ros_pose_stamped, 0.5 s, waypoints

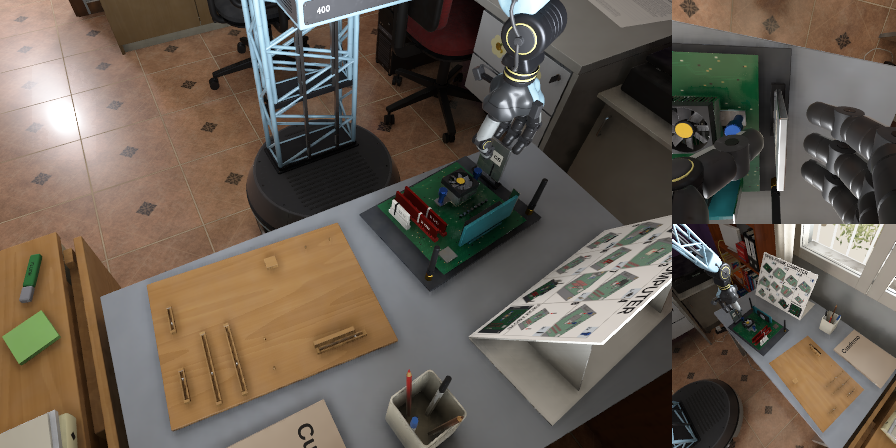R 635 144 858, -1 7 -100, -12 99 7, 36, tips 0 -31 176, 30 28 178, 0 28 178, -30 29 178. Camera 1146 -508 1552, -55 27 -79, 45 89 -1
pose: {position: {x: 0.6348, y: 0.1443, z: 0.8582}, orientation: {x: 0.060, y: -0.997, z: -0.037, w: 0.002}}
gripper: {position: 0.0360}
thumb: {thumb_x: 0.0000, thumb_y: -0.0309, thumb_z: 0.1764}
index: {index_x: 0.0303, index_y: 0.0283, index_z: 0.1784}
middle: {middle_x: 0.0000, middle_y: 0.0284, middle_z: 0.1782}
ring: {ring_x: -0.0303, ring_y: 0.0286, ring_z: 0.1781}

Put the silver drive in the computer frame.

pose: {position: {x: 0.6362, y: 0.1441, z: 0.9219}, orientation: {x: 0.060, y: -0.998, z: -0.037, w: 0.003}}
gripper: {position: 0.0358}
thumb: {thumb_x: 0.0000, thumb_y: -0.0319, thumb_z: 0.1764}
index: {index_x: 0.0303, index_y: 0.0285, index_z: 0.1784}
middle: {middle_x: 0.0000, middle_y: 0.0294, middle_z: 0.1782}
ring: {ring_x: -0.0303, ring_y: 0.0289, ring_z: 0.1780}
